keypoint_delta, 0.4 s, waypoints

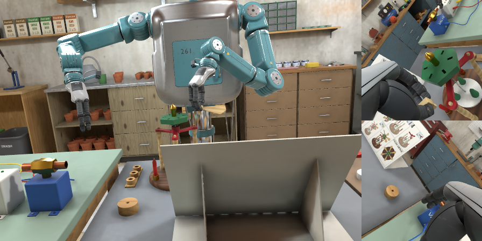R -333 227 961, 0 100 0, 32 0 -95, 96, tips 15 -12 123, 21 106 124, 4 106 125. L 48 218 1042, 1 100 -3, 53 2 85, 8, tips 15 -36 124, 21 -59 125, 4 -59 125. Base. Camera 469, -2 25 97, 100 8 0

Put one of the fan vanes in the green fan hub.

R500500499t500500500i500500500m500499500 L458455476494500494514500502t501492498i499507498m500504499 B500500500
